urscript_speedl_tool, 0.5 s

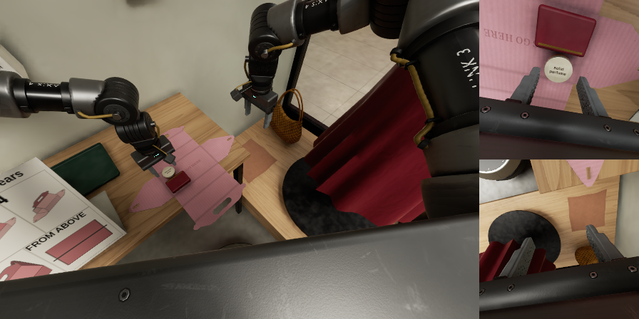R 62 461 472, 0 100 0, -69 0 72, 80. L -265 549 317, 0 100 1, -73 0 -69, 58. Base. Camera 595, 0 84 54, 100 0 0

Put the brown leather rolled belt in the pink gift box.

speedl(in_tool([0.000, 0.000, 0.000, 0.00, 0.00, 0.00]), a=5) # right
rq_move(70) # right
speedl(in_tool([-0.174, 0.128, -0.032, 0.00, -0.26, 0.00]), a=5) # left
rq_move(0) # left
set_base([0.000, 0.000, 0.000])
